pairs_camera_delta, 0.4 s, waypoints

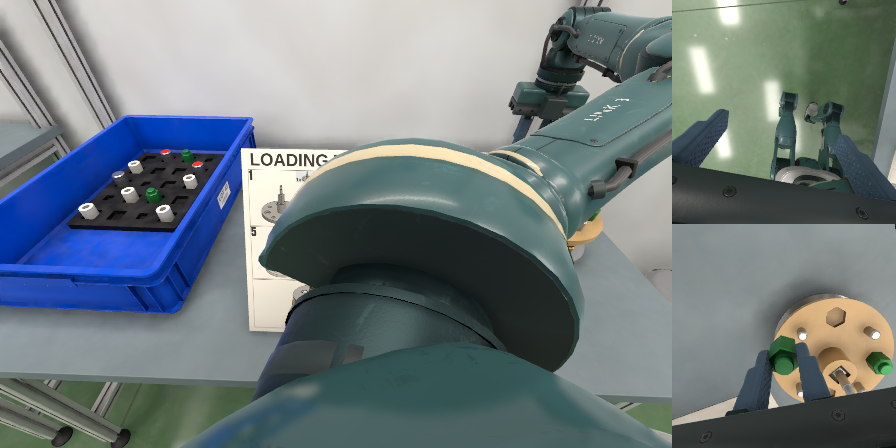R 396 -162 621, 0 73 68, 98 15 -16, 26. L -376 180 -98, 0 74 67, 31 -64 71, 110. Base. Head -72 42. Camera 476, 0 -74 -67

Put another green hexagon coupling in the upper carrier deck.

R: position x=+74 y=+40 z=+11 rotation rx=+0.0 ry=+9.2 rz=+7.6 grip=-26 | L: position x=+0 y=+0 z=+0 | base forward=+0 left=+0 turn_left=+0.0 | head pan=+0.1 tilt=+0.0
